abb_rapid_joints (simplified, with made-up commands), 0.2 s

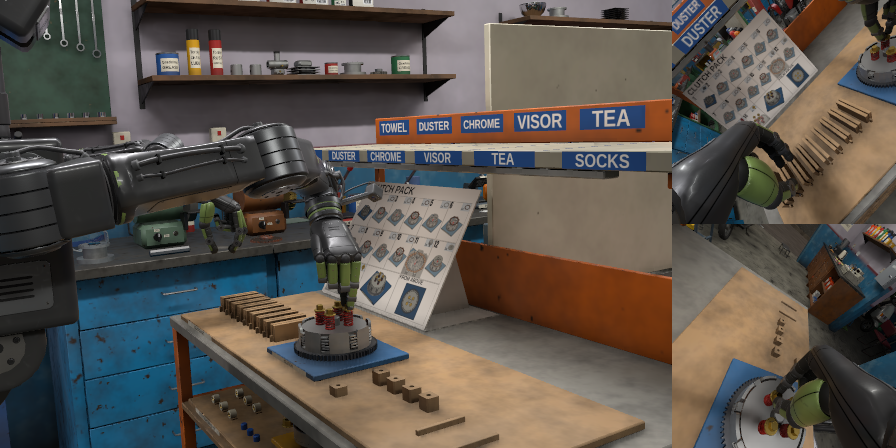R joints 97 -3 -109 53 92 -112 156, 535 -66 113, 1 0 -100, -24 -97 0, 0, tips 13 37 124, 16 56 126, 6 45 63, -10 43 56, -22 41 51. L joints 95 76 -87 122 75 -65 36, 448 284 171, -2 -1 -100, -97 25 2, 21, tips 15 -29 125, 24 -65 126, 6 -64 125, -10 -41 66, -21 -39 59. Torso joints 431. Base. Camera -30 -1052 398, 48 87 -14, 87 -49 -5
T_ROB_R: MoveAbsJ [96.8,-3.2,-109.3,53.0,92.4,-112.5,155.9], v10, fine, tool0;
T_ROB_R: g_MoveTo 0.0;
T_ROB_R: Set_thumb [13.5,36.7,123.7];
T_ROB_R: Set_index [16.0,55.6,125.5];
T_ROB_R: Set_middle [6.5,45.1,62.5];
T_ROB_R: Set_ring [-10.2,43.1,56.1];
T_ROB_R: Set_little [-22.4,41.4,51.0];
T_ROB_L: MoveAbsJ [95.0,75.6,-87.4,121.9,75.5,-65.0,35.6], v10, fine, tool0;
T_ROB_L: g_MoveTo 20.9;
T_ROB_L: Set_thumb [14.7,-28.9,124.5];
T_ROB_L: Set_index [24.0,-65.1,125.7];
T_ROB_L: Set_middle [6.4,-64.5,125.3];
T_ROB_L: Set_ring [-9.6,-40.6,66.0];
T_ROB_L: Set_little [-21.0,-39.4,59.1];
Set_torso [430.7];
Set_base [0.0,0.0,0.0];

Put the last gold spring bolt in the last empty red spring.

T_ROB_R: MoveAbsJ [95.2,-5.6,-109.3,44.5,96.4,-115.3,160.9], v200, fine, tool0;
T_ROB_R: g_MoveTo 0.2;
T_ROB_R: Set_thumb [18.6,53.1,117.9];
T_ROB_R: Set_index [19.0,39.8,119.3];
T_ROB_R: Set_middle [6.4,45.1,62.4];
T_ROB_R: Set_ring [-10.3,42.6,56.6];
T_ROB_R: Set_little [-21.7,41.5,51.8];
T_ROB_L: MoveAbsJ [95.0,75.6,-87.3,121.9,75.5,-65.0,35.7], v10, fine, tool0;
T_ROB_L: Set_thumb [14.8,-28.7,124.5];
T_ROB_L: Set_index [24.0,-64.4,125.6];
T_ROB_L: Set_middle [6.4,-64.4,124.9];
T_ROB_L: Set_little [-20.8,-39.3,59.2];
Set_base [0.0,-0.1,0.0];
